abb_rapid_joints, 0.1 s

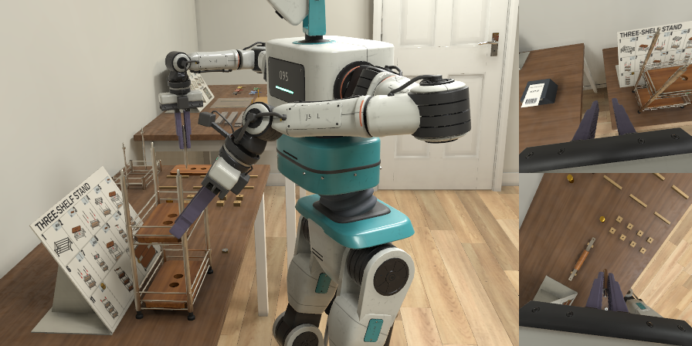R joints 98 107 -95 119 -91 94 -74, 275 -504 261, 0 -1 -100, -100 8 0, 11. L joints 115 77 -120 132 68 -48 37, 472 233 303, 57 -29 -77, -46 -89 0, 32. Torso joints 388. Base. Camera 690 1231 729, -34 -89 -31, -93 37 -4
T_ROB_R: MoveAbsJ [98.5,107.1,-95.2,118.6,-91.1,94.1,-73.9], vmax, fine, tool0;
T_ROB_R: g_MoveTo 10.7;
T_ROB_L: MoveAbsJ [115.4,76.6,-119.9,132.4,67.6,-48.0,37.4], vmax, fine, tool0;
T_ROB_L: g_MoveTo 32.4;
Set_torso [387.7];
Set_base [0.0,0.0,0.0];

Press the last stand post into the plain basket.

T_ROB_R: MoveAbsJ [98.3,102.6,-90.4,123.0,-87.1,97.6,-70.4], vmax, fine, tool0;
T_ROB_R: g_MoveTo 0.0;
T_ROB_L: MoveAbsJ [116.1,76.7,-119.5,132.4,68.8,-48.6,36.8], vmax, fine, tool0;
Set_torso [382.8];
Set_base [-0.1,0.0,0.0];
